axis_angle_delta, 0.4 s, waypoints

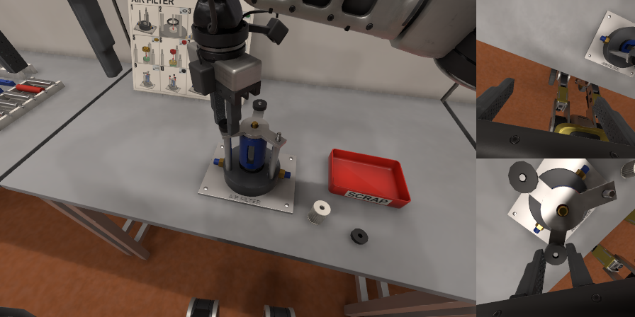R 396 52 185, 0 -1 -100, -72 -70 1, 29. L 331 229 314, 0 0 -100, 0 -100 0, 110. Base. Head 5 50. Camera 117 7 419, 64 6 -77, 9 -100 0

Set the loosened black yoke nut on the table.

right position: 0.0 0.0 0.0; rotation: 0.00 0.00 1.00 37.0; gripper: 2.5
left position: 0.0 0.0 0.0
base: 0.0 0.0 -0.1
head: 0.0 -0.1
